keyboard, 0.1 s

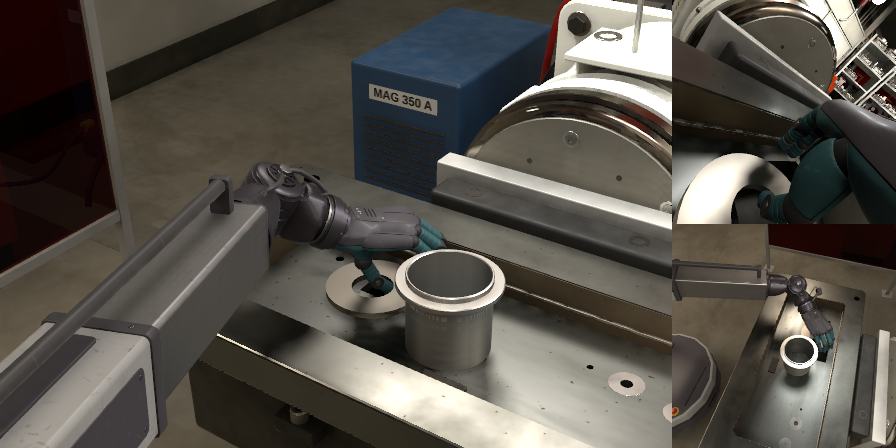R 69 683 1026, 36 93 9, 90 -37 21, 49, tips 15 15 122, 21 79 123, 4 79 123, -12 80 119, -27 81 106. Camera 704, -2 51 86, 100 4 0

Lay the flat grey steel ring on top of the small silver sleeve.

> a1 f5 w2 x4
